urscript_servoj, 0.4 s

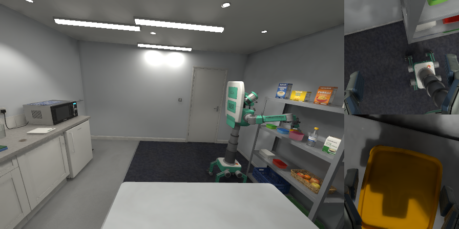R joints 105 22 66 65 -89 -59 44, 743 -210 310, 47 1 -88, 3 -100 0, 116. L joints 170 35 58 133 -49 -68 77, 310 170 515, 37 0 -93, 1 -100 0, 116. Torso joints 373. Base. Camera -1078 -1815 880, 4 97 -25, 100 -3 6
servoj([1.8331, 0.3826, 1.1561, 1.1424, -1.5554, -1.0238, 0.7747]) # right
rq_move(0) # right
servoj([2.9638, 0.6022, 1.0168, 2.3129, -0.8633, -1.1869, 1.3401]) # left
rq_move(0) # left
set_torso([0.373])
set_base([0.000, 0.000, 0.0000])

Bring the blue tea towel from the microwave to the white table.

servoj([1.8497, 0.3903, 1.1548, 1.1609, -1.5501, -1.0334, 0.7805]) # right
servoj([2.9647, 0.6025, 1.0171, 2.3136, -0.8629, -1.1870, 1.3405]) # left
set_base([0.000, 0.000, 0.0001])
